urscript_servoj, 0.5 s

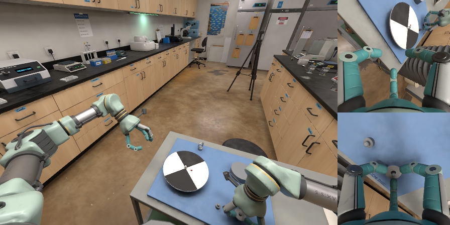R joints 73 33 -88 119 -142 110 -64, 403 -112 27, 0 0 -100, 42 -91 0, 31, tips 0 -24 132, 20 11 132, -21 12 133. L joints 59 62 -53 84 -93 100 -105, 490 308 135, -1 -71 -71, -1 -71 71, 56, tips 0 36 137, 31 -18 137, -31 -18 137. Torso joints 322. Base. Camera 108 36 597, 77 33 -55, 39 -92 0
servoj([1.2746, 0.5684, -1.5416, 2.0712, -2.4743, 1.9193, -1.1223]) # right
rq_move(200) # right
set_thumb([0.000, -0.024, 0.132]) # right
set_index([0.020, 0.011, 0.132]) # right
set_middle([-0.021, 0.012, 0.133]) # right
servoj([1.0216, 1.0800, -0.9304, 1.4741, -1.6219, 1.7497, -1.8272]) # left
rq_move(154) # left
set_thumb([0.000, 0.036, 0.137]) # left
set_index([0.031, -0.018, 0.137]) # left
set_middle([-0.031, -0.018, 0.137]) # left
set_torso([0.322])
set_base([0.000, 0.000, 0.0000])

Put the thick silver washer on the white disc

servoj([1.3371, 0.5640, -1.5131, 2.0940, -2.4227, 1.9709, -1.1098]) # right
rq_move(227) # right
set_thumb([0.000, -0.021, 0.130]) # right
set_index([0.015, 0.009, 0.130]) # right
set_middle([-0.015, 0.009, 0.130]) # right
rq_move(155) # left
set_base([0.000, 0.000, 0.0001])
